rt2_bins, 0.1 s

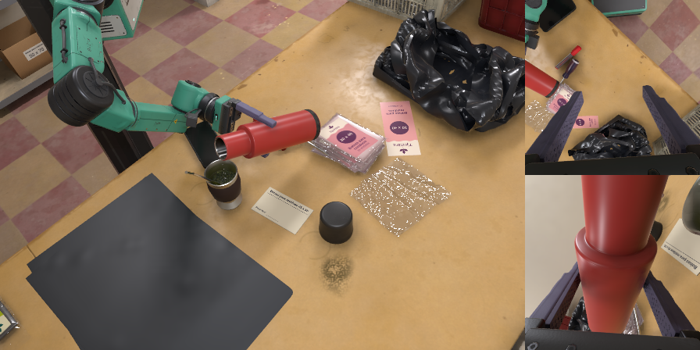R 443 -398 135, 81 -57 -13, -29 -19 -94, 73. L 445 -79 393, 0 0 -100, 0 100 0, 80. Camera 517 -1057 856, -9 61 -79, 99 -1 -12

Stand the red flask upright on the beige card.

0 128 126 134 118 140 128 56 128 128 128 128 128 128 0
